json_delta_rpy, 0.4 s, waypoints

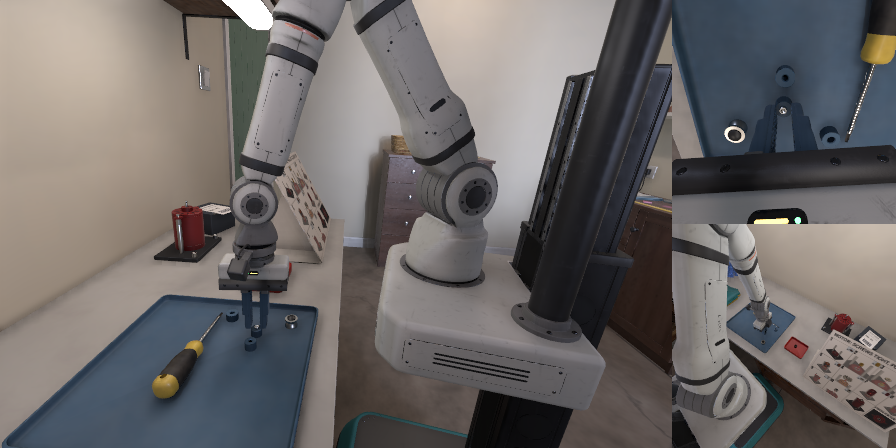R 383 173 816, 0 0 -100, 96 29 0, 15. Base. Camera 156 613 1164, 19 -93 -31, -97 -22 6

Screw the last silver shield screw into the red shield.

{"arm": {"position": {"x": 0.2, "y": -0.7, "z": -6.1}}, "base": {"forward": 0.0, "left": 0.1, "turn_left": 0.0}}
